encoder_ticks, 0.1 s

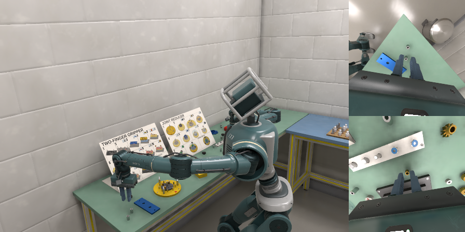R joints 96 129 -100 103 -95 86 11, 132 -628 35, -2 0 -100, -58 -81 1, 18. L joints 105 38 -112 61 107 -85 -72, 587 328 119, 0 0 -100, 100 -1 0, 18. Torso joints 316. Base. Camera 63 1309 861, 25 -92 -31, -97 -24 -6
3135,3512,908,3223,965,3024,2171,18,3242,2486,770,2737,3260,1083,1234,18,316,0,0,2048

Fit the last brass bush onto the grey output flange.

3159,3513,861,3216,944,3000,2169,18,3238,2486,770,2738,3259,1088,1234,18,319,0,0,2048
